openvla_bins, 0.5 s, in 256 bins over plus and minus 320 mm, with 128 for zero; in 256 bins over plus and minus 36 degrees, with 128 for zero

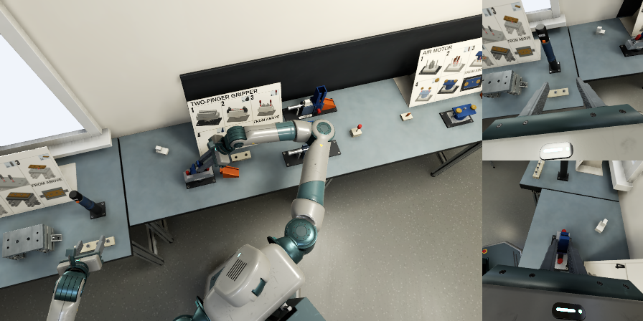R -179 24 1453, -63 45 64, -25 -89 38, 24. L -556 304 1240, -16 -30 94, 97 -22 10, 71. Base. Camera 1486, 0 -39 -92

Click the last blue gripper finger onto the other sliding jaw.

128 131 135 128 128 128 0 128 128 128 128 128 128 141 128 128 128
